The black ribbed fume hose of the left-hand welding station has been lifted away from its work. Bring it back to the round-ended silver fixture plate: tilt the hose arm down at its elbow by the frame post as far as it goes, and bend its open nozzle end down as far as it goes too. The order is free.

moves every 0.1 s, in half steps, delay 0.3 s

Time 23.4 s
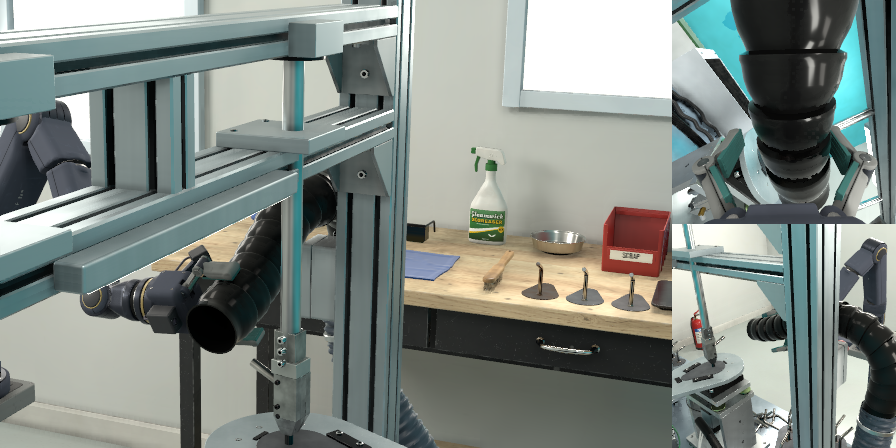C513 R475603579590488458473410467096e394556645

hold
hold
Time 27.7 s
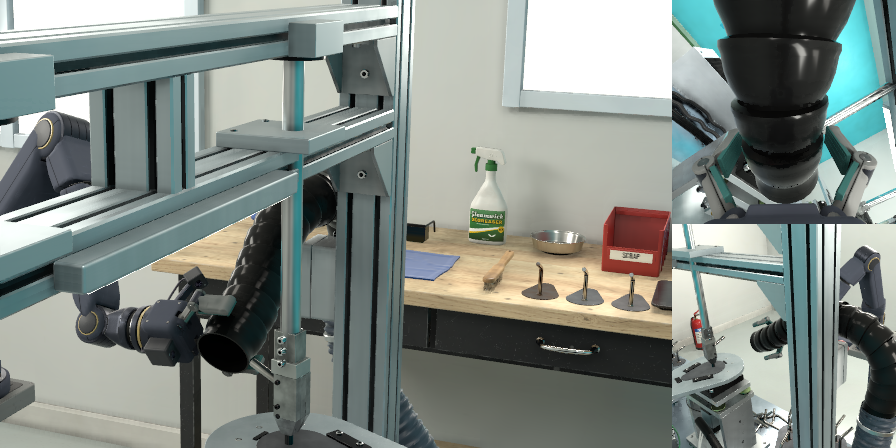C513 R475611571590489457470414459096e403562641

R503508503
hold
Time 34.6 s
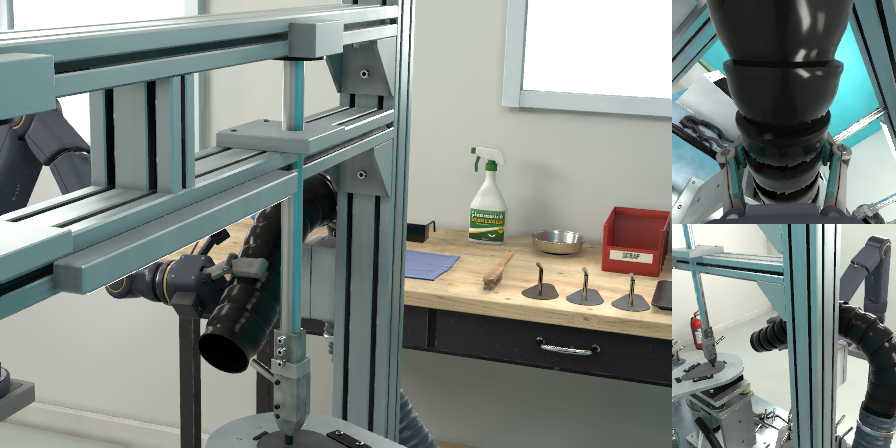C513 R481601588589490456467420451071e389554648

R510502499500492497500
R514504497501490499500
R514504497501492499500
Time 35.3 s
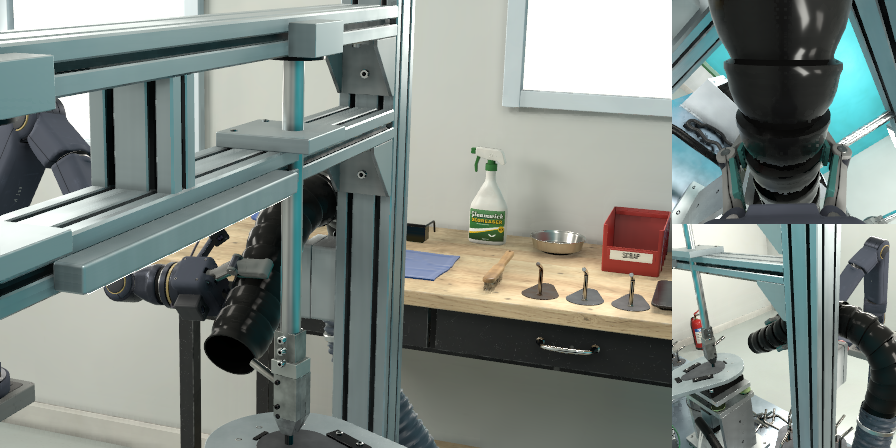C513 R483601588592490462470419449071e391555647

R501498496
R500492494496500501500
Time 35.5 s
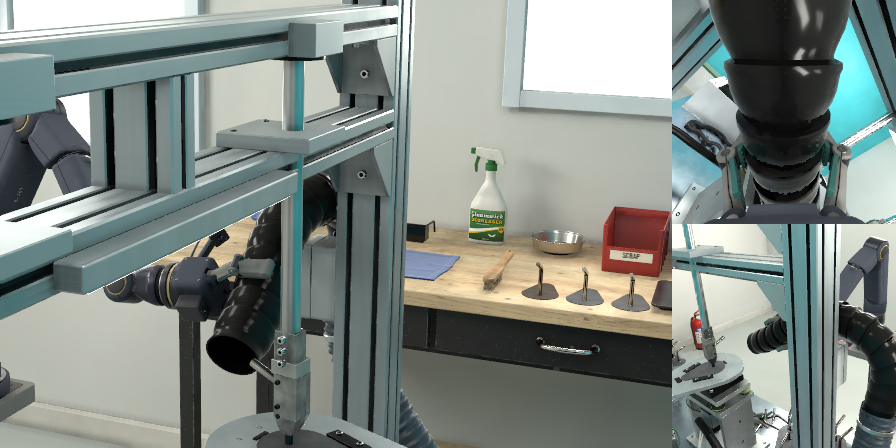C513 R483601587592490462470419449071e392555647

R500488492494500503500
hold
R501490493499500499500
hold
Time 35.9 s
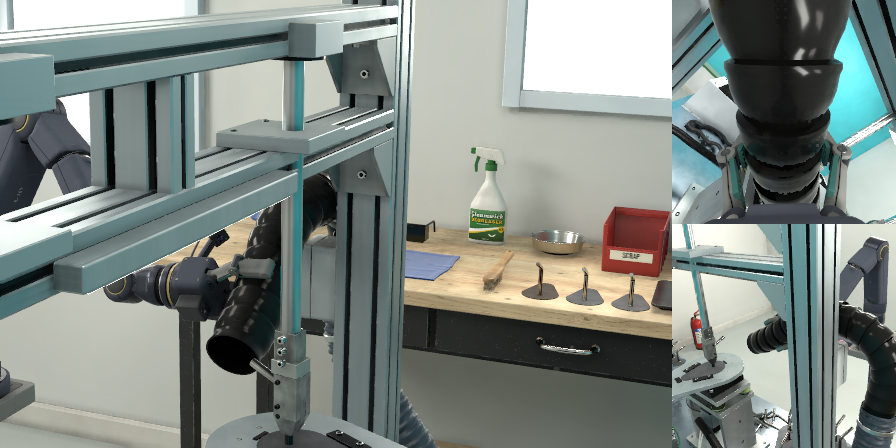C513 R483601587592490462470419449071e391555647

hold
R504496496503498497500
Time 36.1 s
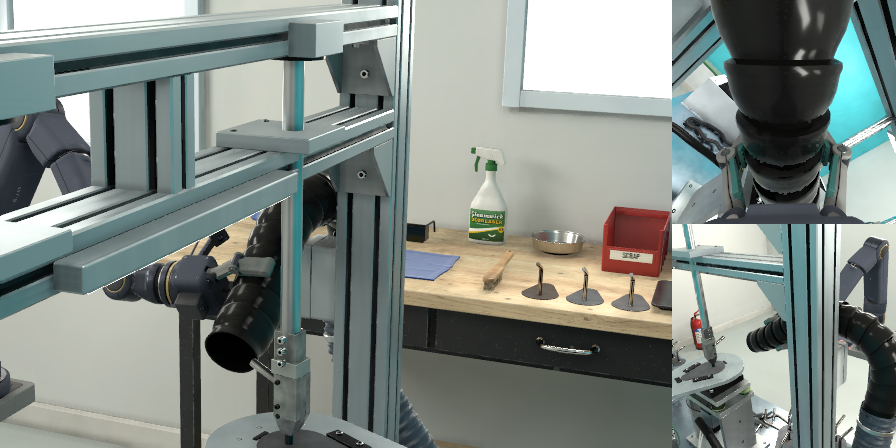C513 R483600587592491463472418451071e391555647

R508502497507494496500
R516504498507490496500
R521506498506486497500
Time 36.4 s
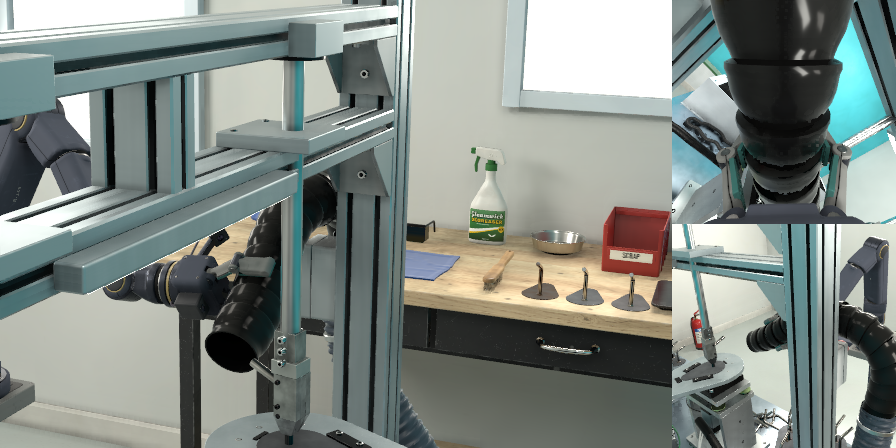C513 R483600587592491463472418451071e391555647

R521504498504486499500
R521504498504486499500
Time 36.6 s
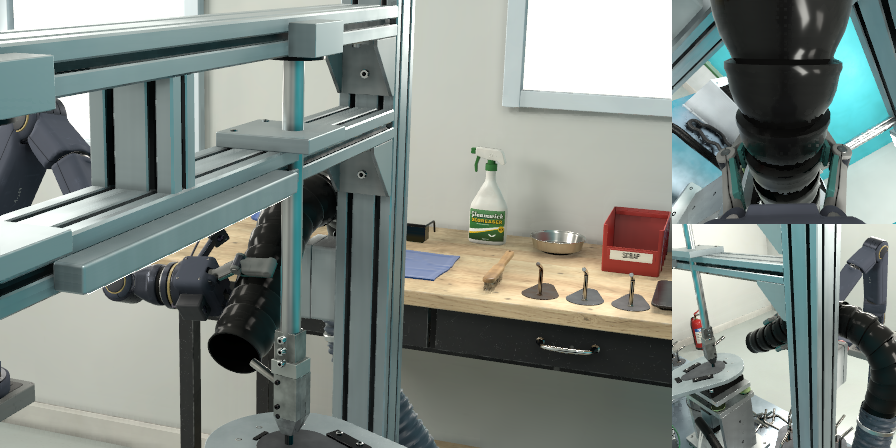C513 R484600587593490465472418449071e392555646

R521504498504486499500
R520504500503488500500
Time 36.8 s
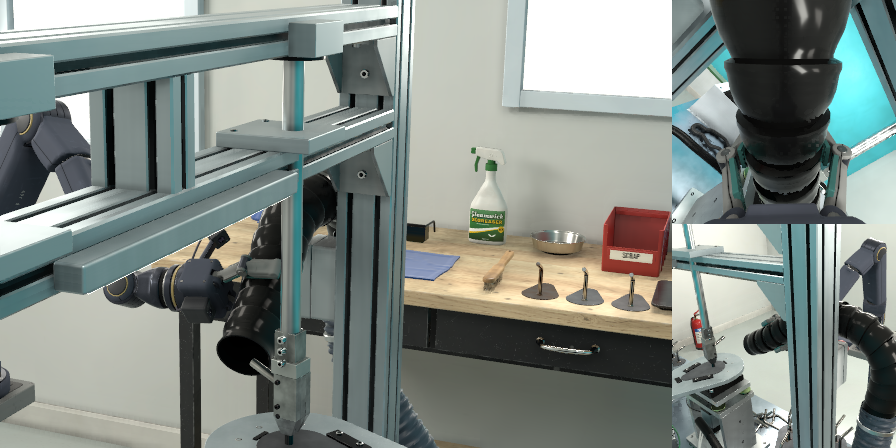C513 R485600587594490469474419448071e394556645

R518504498503488500500
R516504498503490500500
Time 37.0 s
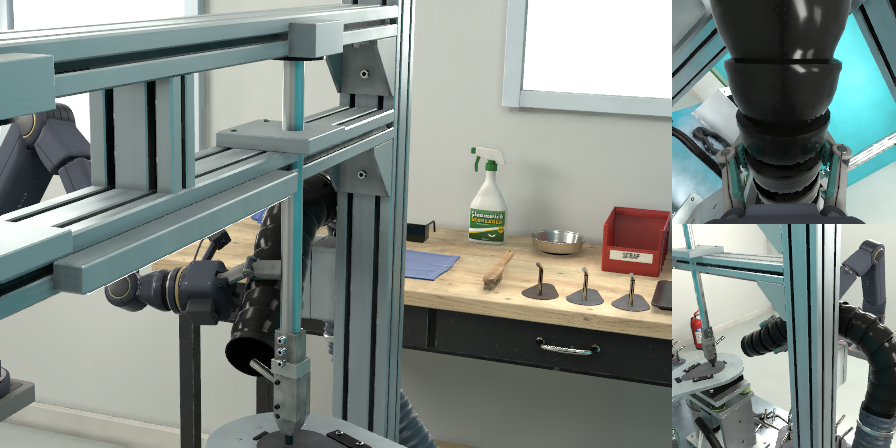C513 R488600586596490475477419446071e395557644

R511504500
hold
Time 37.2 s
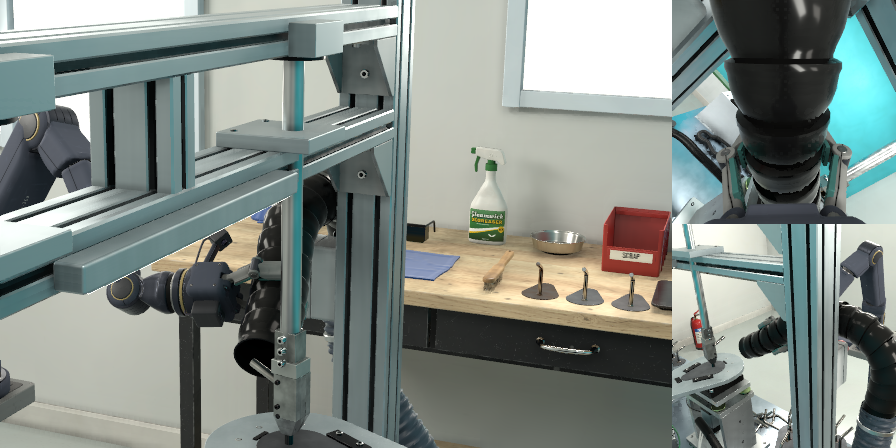C513 R489600586597490479479419445071e397558642

hold
hold
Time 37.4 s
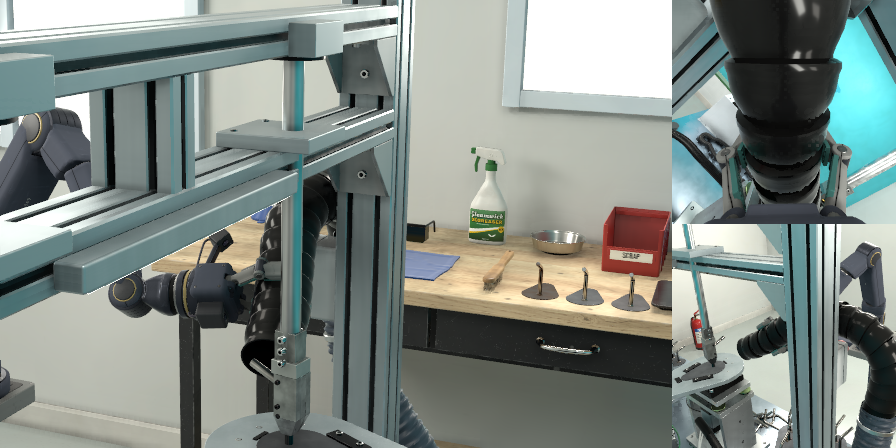C513 R490601586598489481481419444071e398559641

R511504500503494500500
R516504498503490500500
R511504500
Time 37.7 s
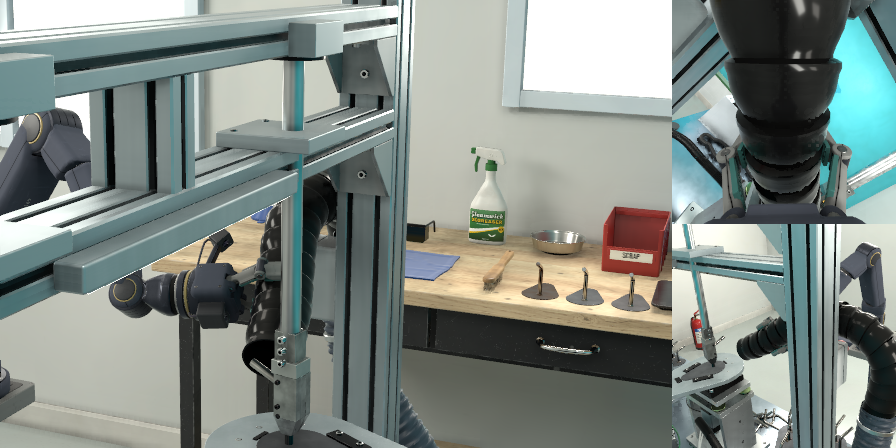C513 R491601586598489482481419444071e399559641

hold
hold
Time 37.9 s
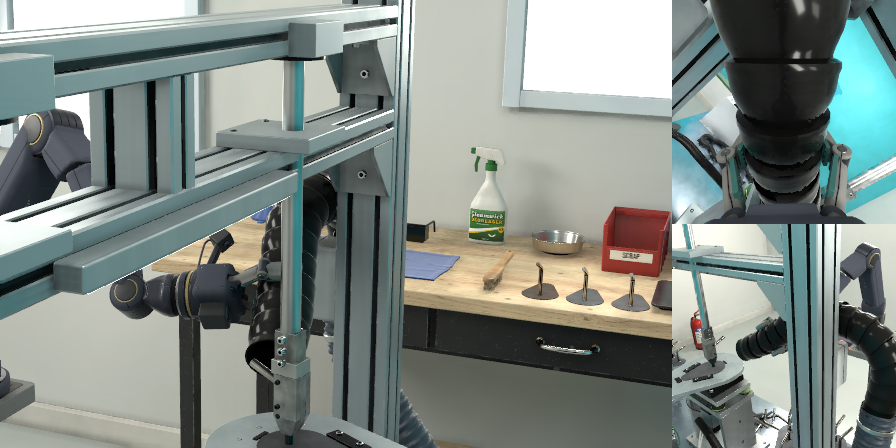C513 R492601586598489485483419444071e399559641

R511504500503494500500
R517502500501490501500
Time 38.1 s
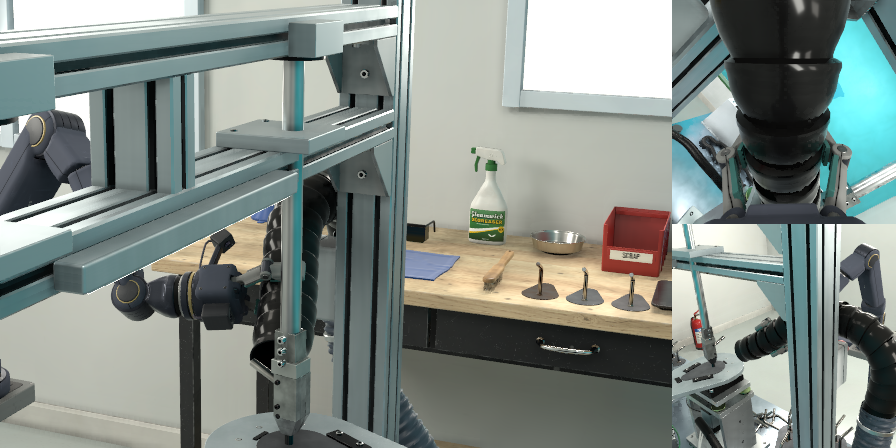C513 R492601586598489486483419444071e400560640

R513502498501492501500
hold
hold
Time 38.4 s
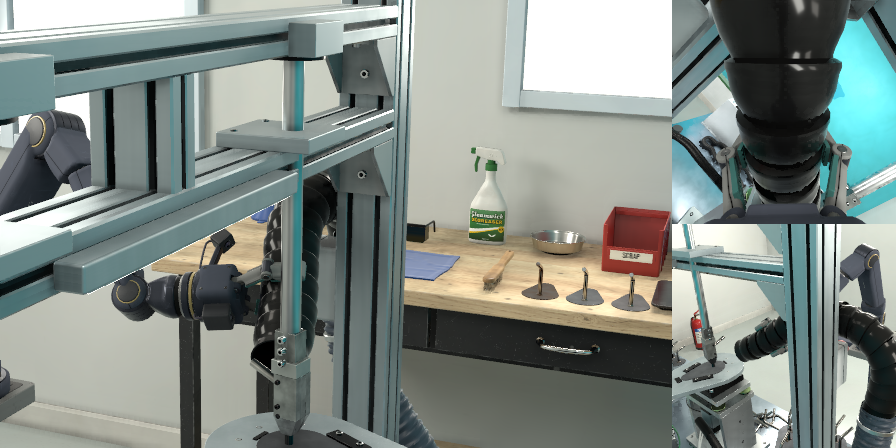C513 R493601586599489488484419443071e401560639

R510502499501494501500
R516502498501490501500
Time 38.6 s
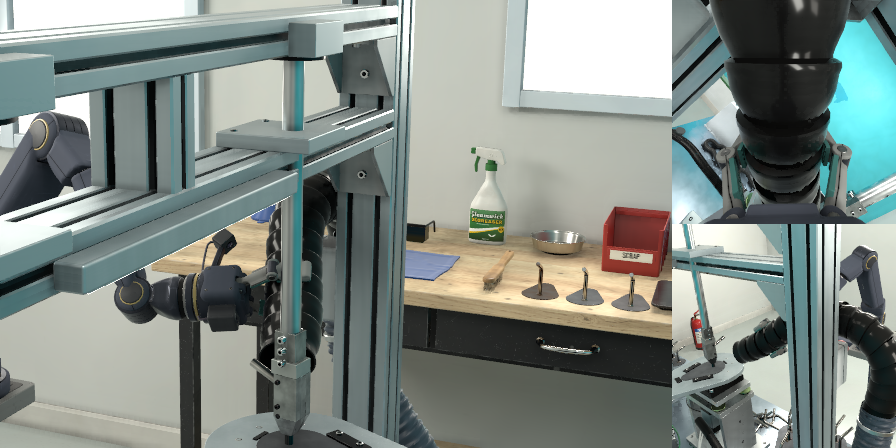C513 R494601586599489491486419443071e402561638

R511502500
hold
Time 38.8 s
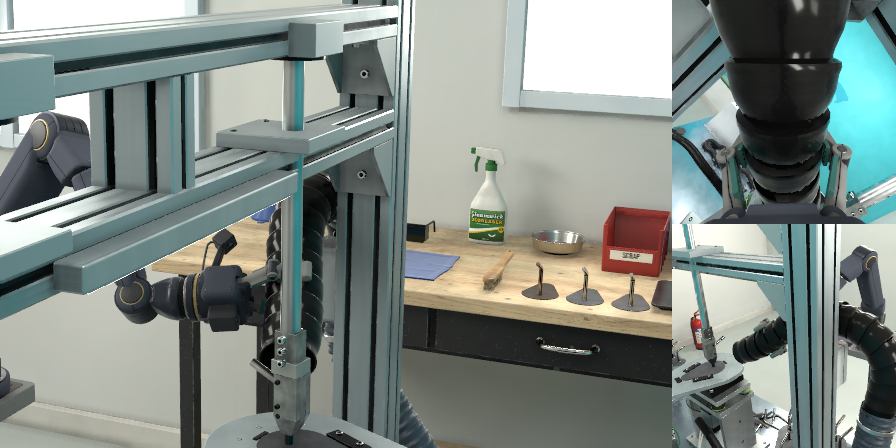C513 R494601586599489491486419443071e402561638

hold
R510502501501494501500
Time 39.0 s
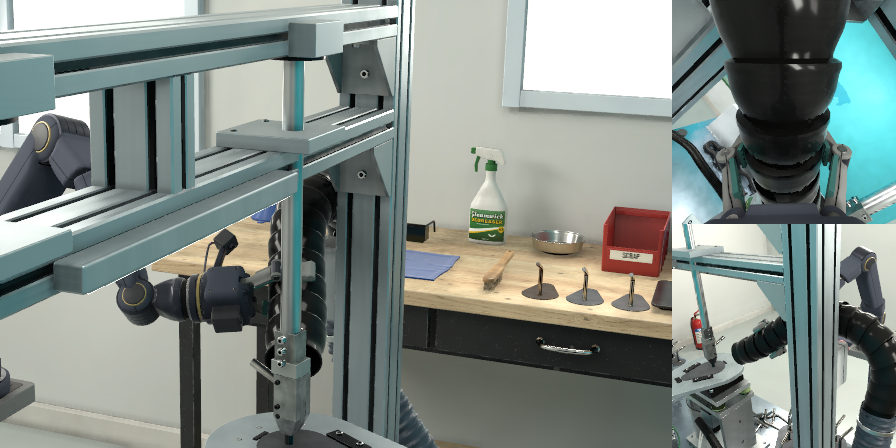C513 R495601586599489494488419442071e403562637

R516502501501490501500
R513502501501492501500
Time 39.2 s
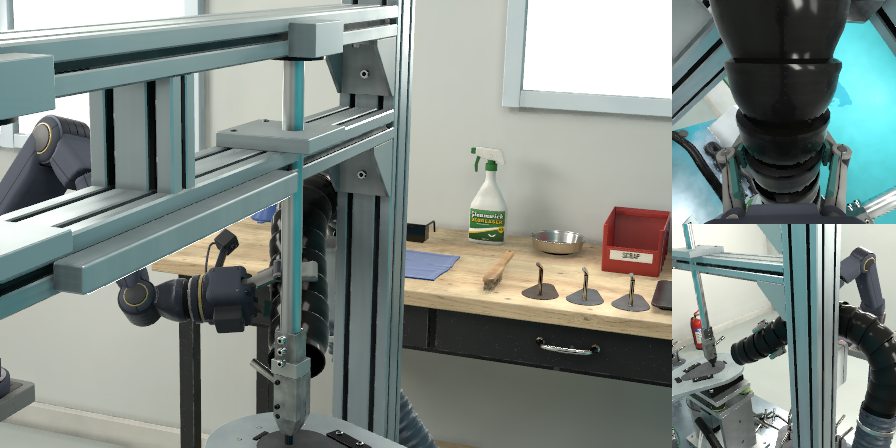C513 R496601586599490495488419442071e403562637

hold
hold
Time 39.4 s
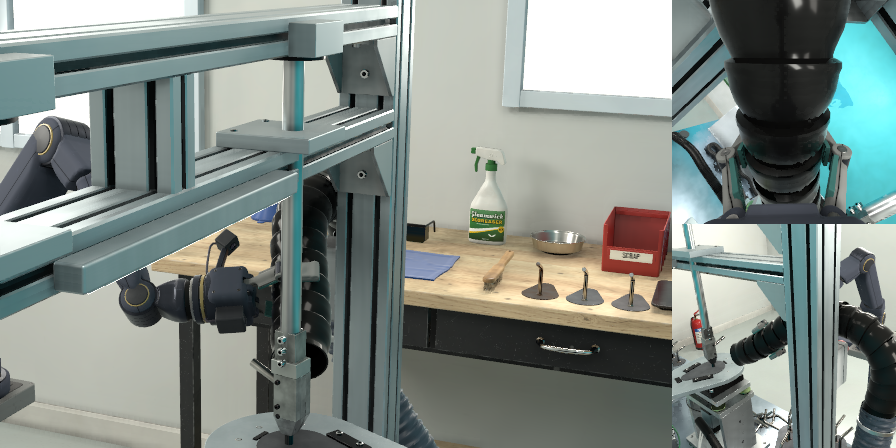C513 R496601586599490497490419442071e403563637

R510502501501492501500
R516502501501488501500
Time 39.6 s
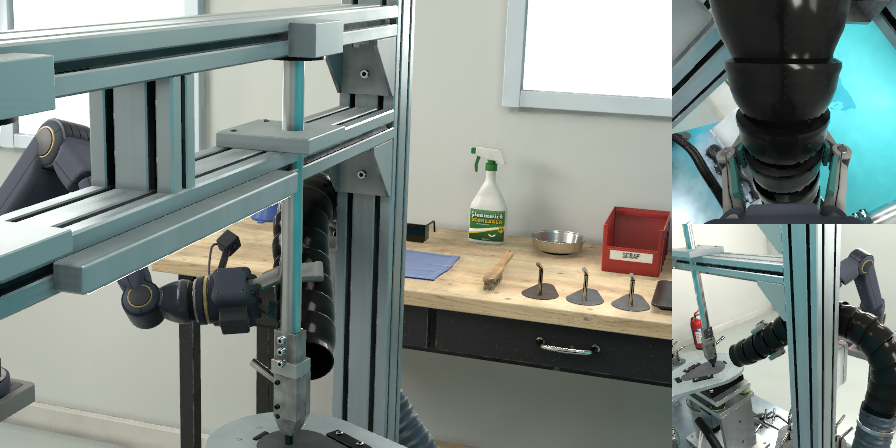C513 R497601586599490499491419442071e404563636

R513502501
hold
hold
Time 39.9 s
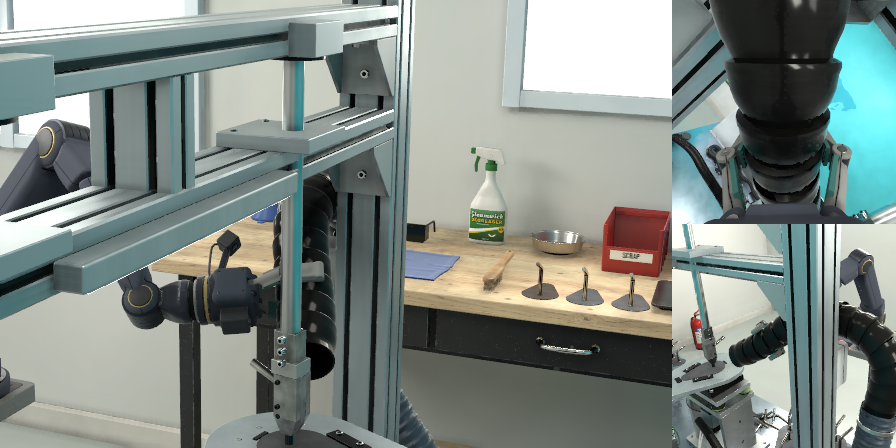C513 R498601586599490500492419442071e405564635

R510504501501494501500
R514504503501490501500
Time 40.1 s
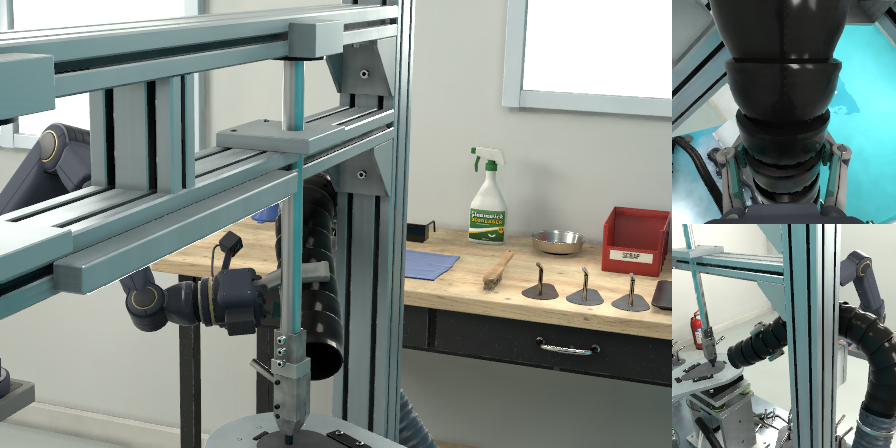C513 R499601586599489503493419441071e406565634

R511504503501492501500
R507504501
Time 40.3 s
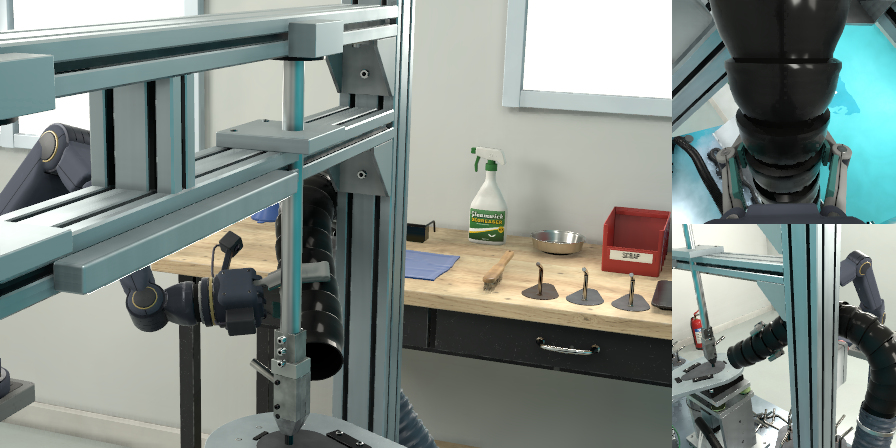C513 R499601586599489504494419441071e406565634

hold
hold
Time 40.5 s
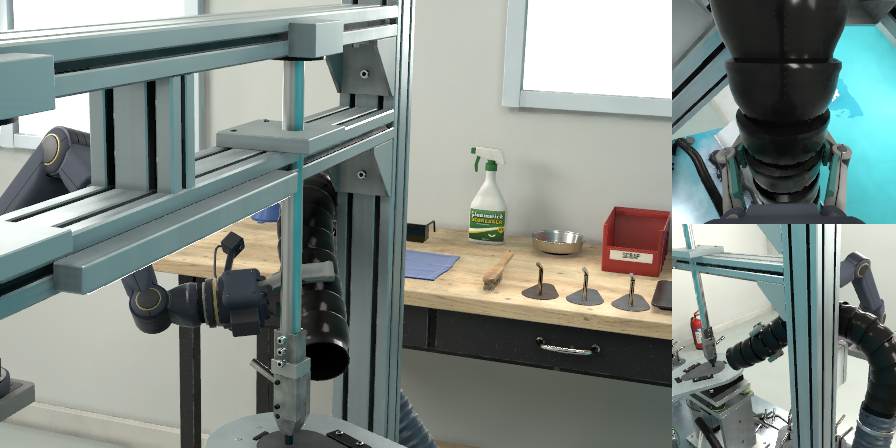C513 R500601586599489507495419441071e407566633

R513504504501492501500
R518504504501488501500
hold
R516504504503496500500
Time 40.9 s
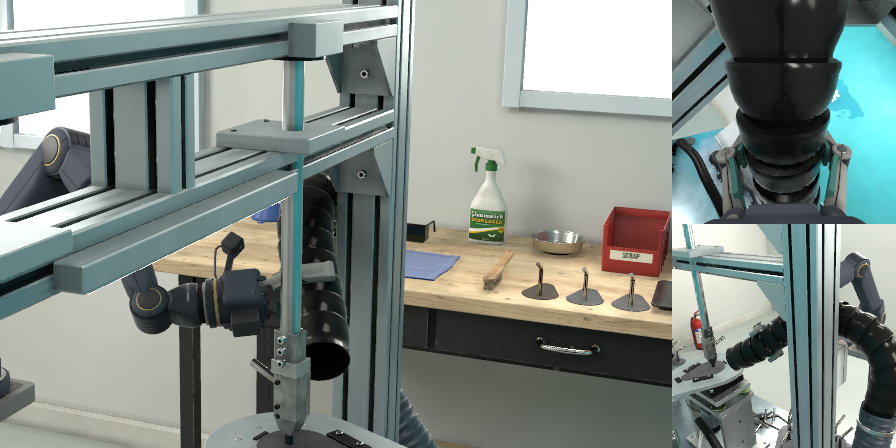C513 R500601586599489507496419441071e407566633

hold
hold
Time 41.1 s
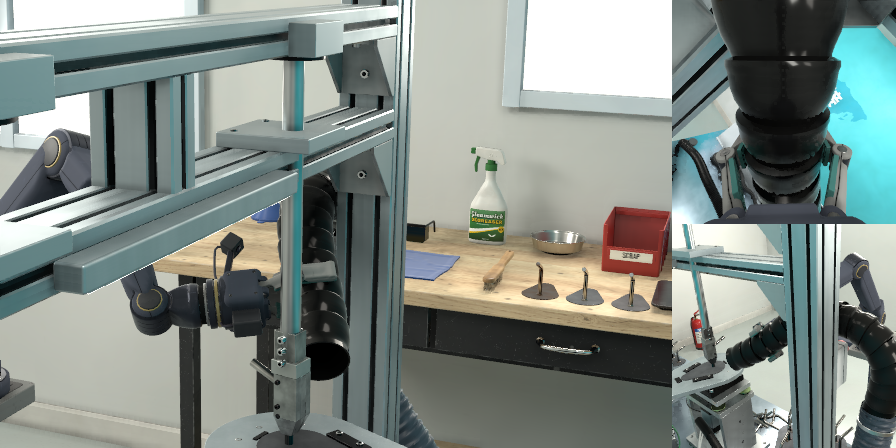C513 R500601586599490510497419441071e408567632

R514508506503500500500
R513510507
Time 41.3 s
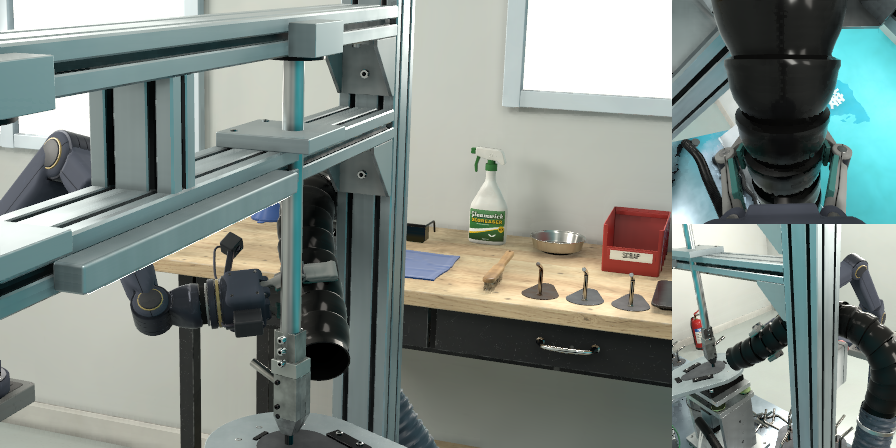C513 R501601586599490512499419441071e408567632

hold
R513510507501500501500
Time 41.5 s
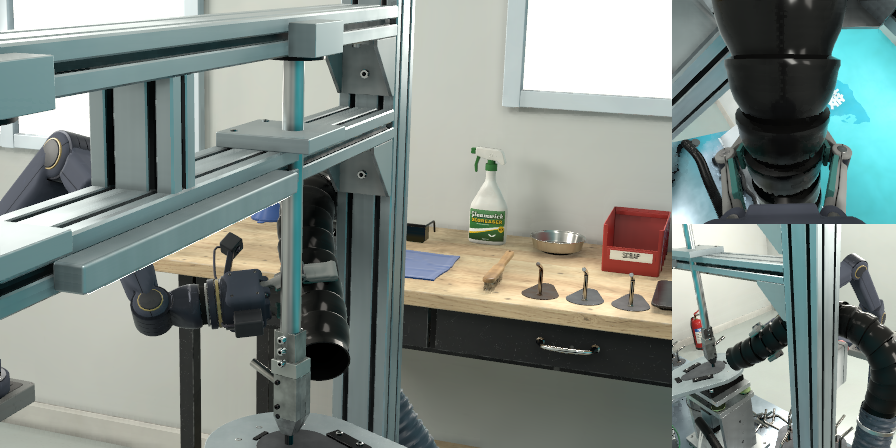C513 R501601587599490512499419441071e408567632

Re513508507
hold
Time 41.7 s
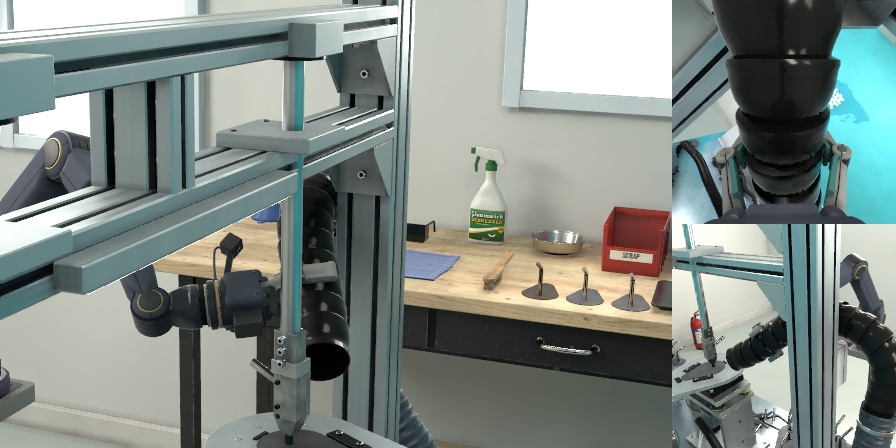C513 R501601587599489512498419441071e408567632

hold
R511506503501500501508
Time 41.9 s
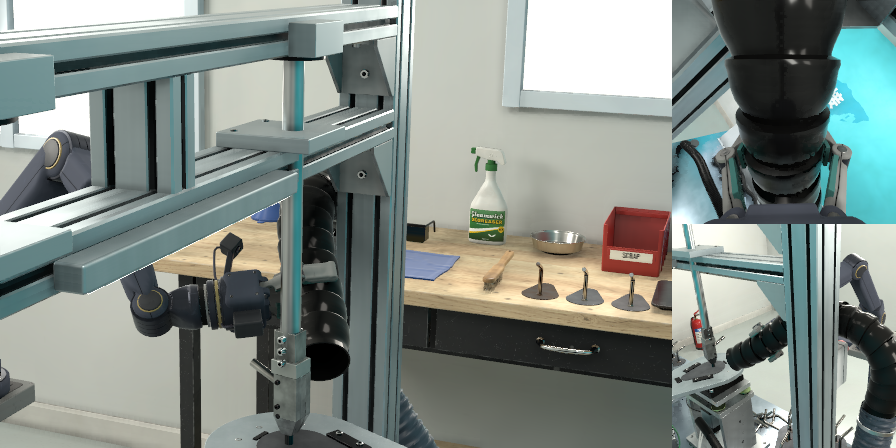C513 R501601587599490511498419441071e408567632

R510502501501500501525
hold
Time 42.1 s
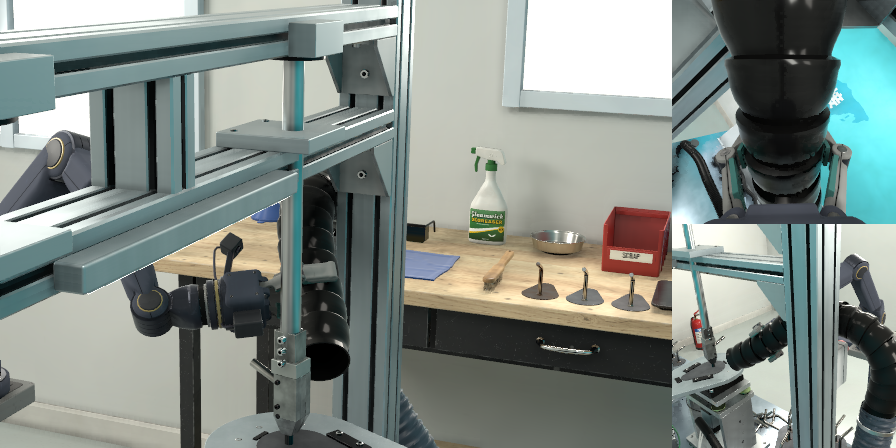C513 R501601587599489511498419441070e409567633

hold
hold
hold
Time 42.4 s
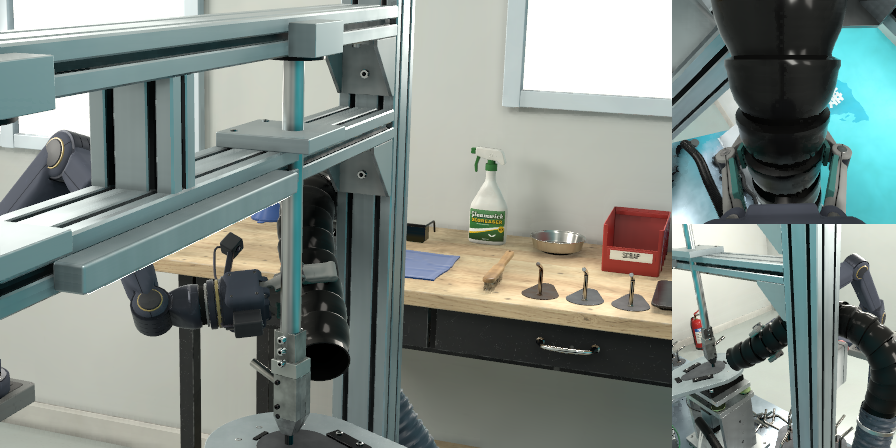C513 R501601586599490511498419441071e408567633

hold
hold
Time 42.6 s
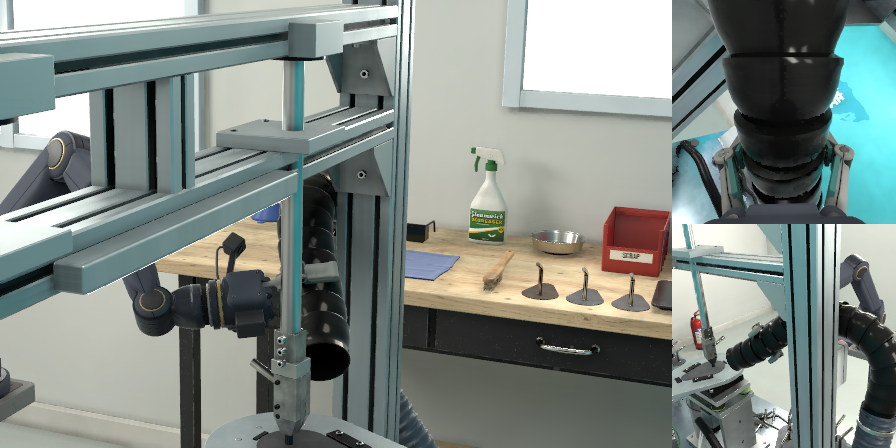C513 R502601587599490511499420441077e409568633

hold
hold
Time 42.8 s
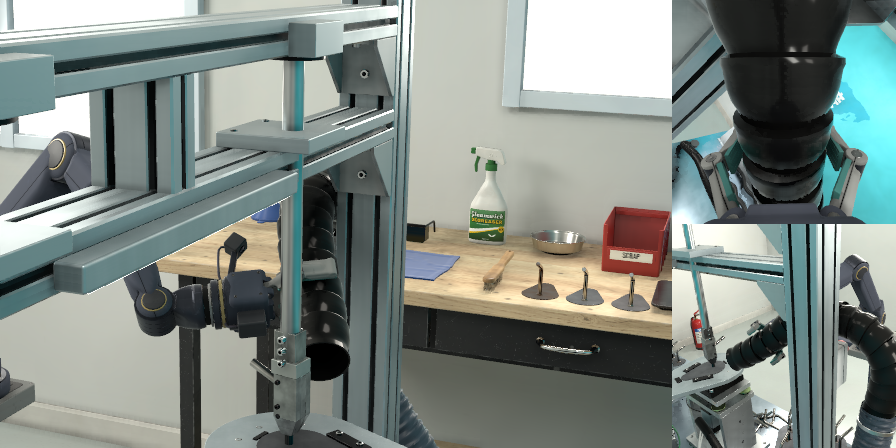C513 R502601587599490511499420440092e409568633

hold
R486502497
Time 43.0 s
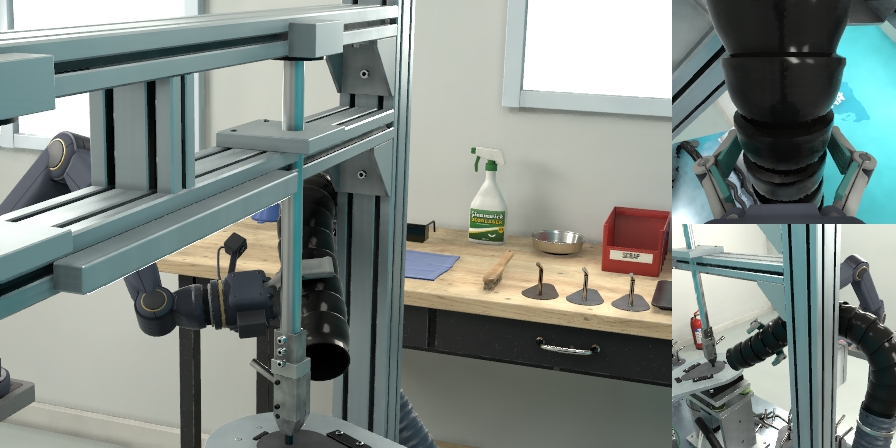C513 R502601587599490511499420440096e409568633

R470504496
R458504495
R450504493
R446504492
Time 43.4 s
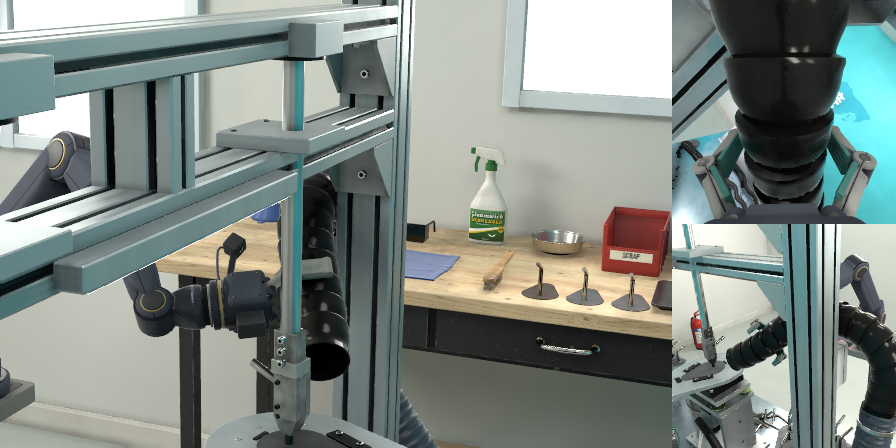C513 R501601587599490511499420440096e408567633

R443504492500502500500
R439504493500506500500
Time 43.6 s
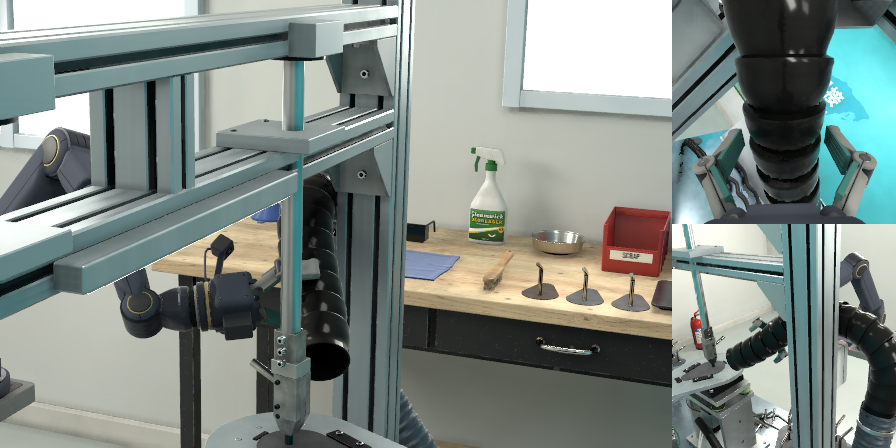C513 R496602586599490511499420440096e407566632

R438504492500512500500
R436506493500516500500
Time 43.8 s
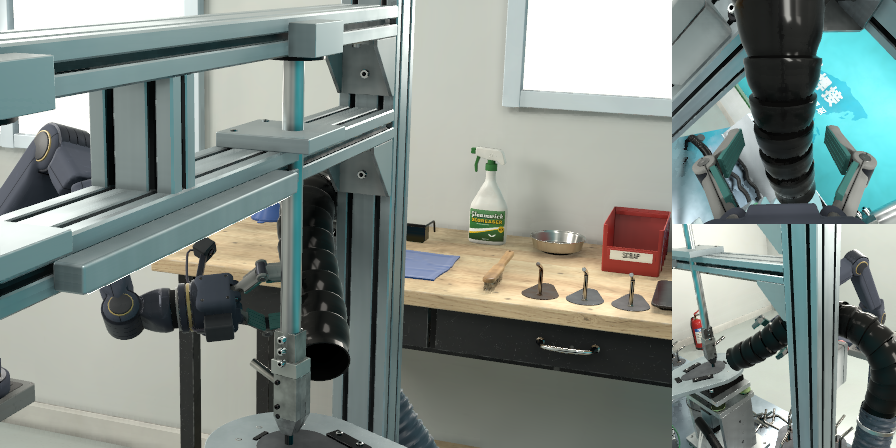C513 R490602585599490511498420440096e404564632

R435506495500516500500
R435506495500514500500
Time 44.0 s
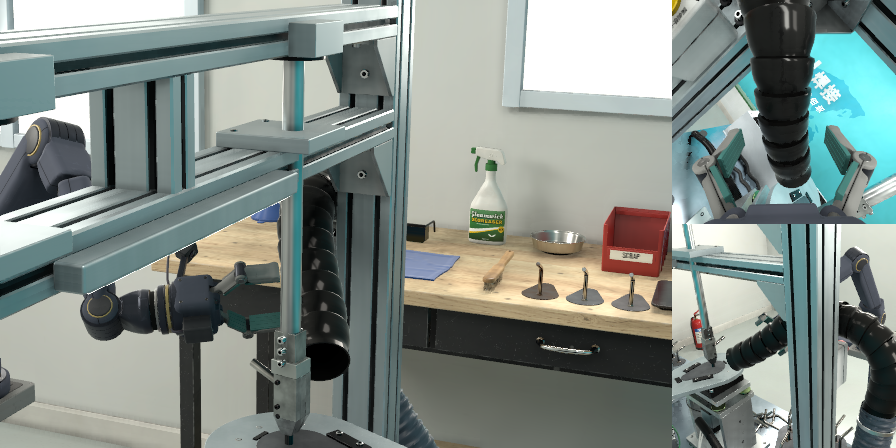C513 R483602584599490508497420440096e401562632

R434506496500514500500
R432506495500516500500
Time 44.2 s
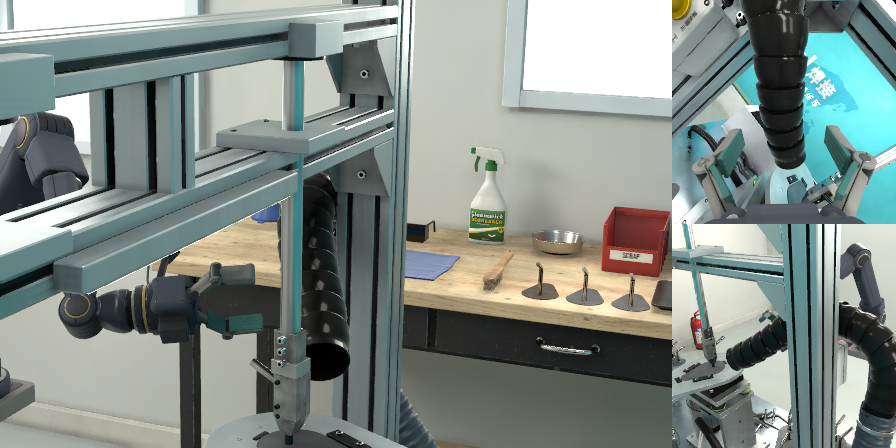C513 R476603584599490502493420440096e397559633

R435504495499516501500
R459502496
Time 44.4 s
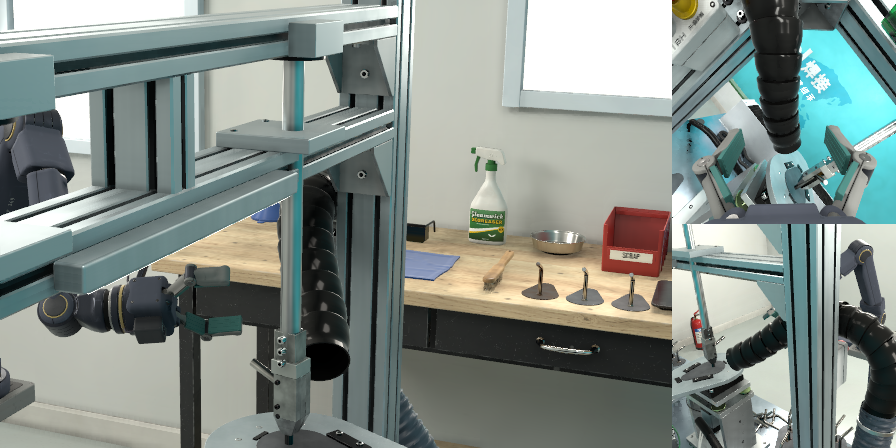C513 R469604583599490497490420441096e392557634

R486502497500502500500
hold
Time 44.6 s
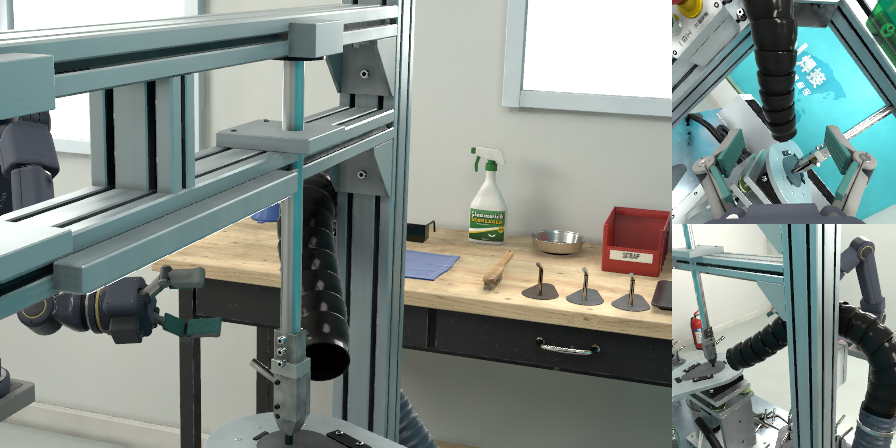C513 R461604583599490490486420442096e388555635

hold
hold
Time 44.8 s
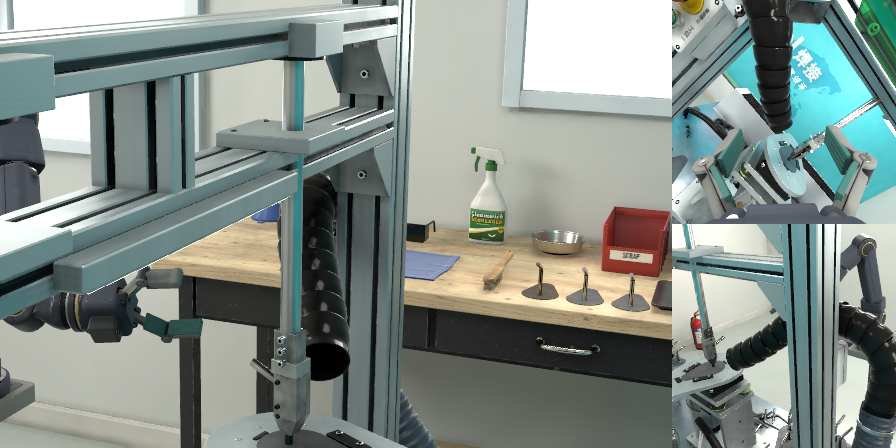C513 R456605582599490487484420443096e384553636

hold
hold
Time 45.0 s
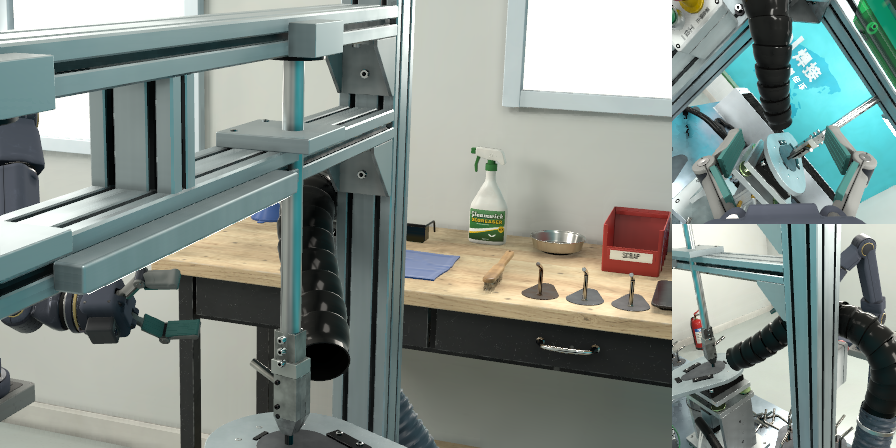C513 R456605582599490486484420442096e385554636

hold
hold
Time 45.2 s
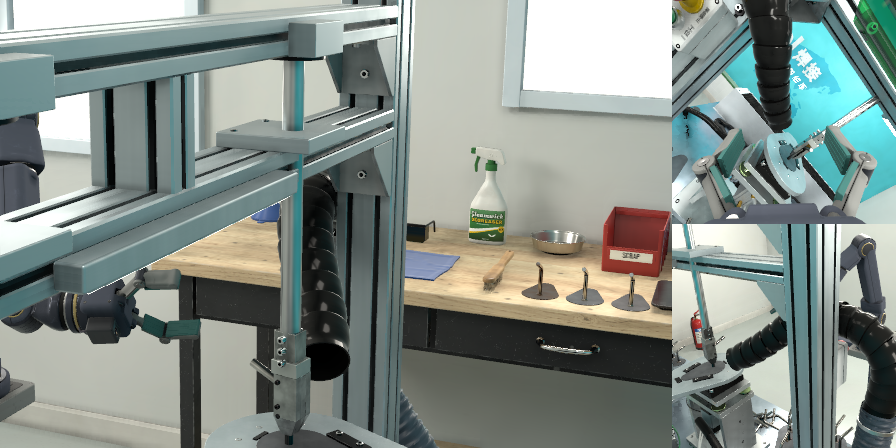C513 R456605582599490487484420442096e385554636

hold
hold
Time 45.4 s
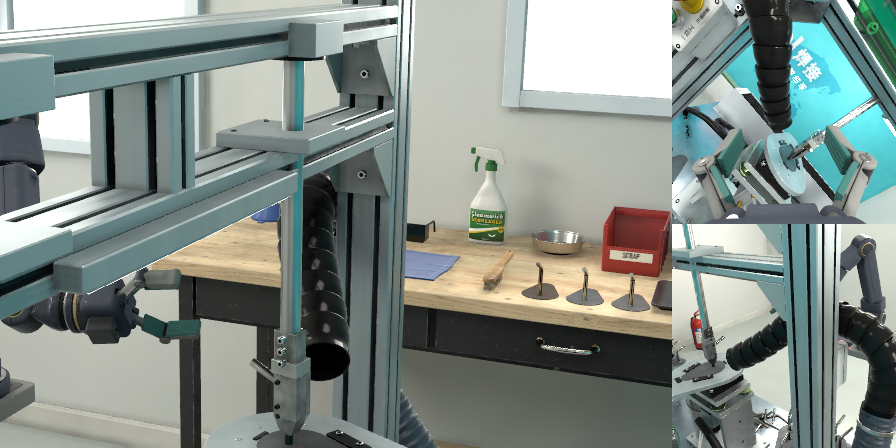C513 R456605582599490487484420442096e385554636

hold
hold
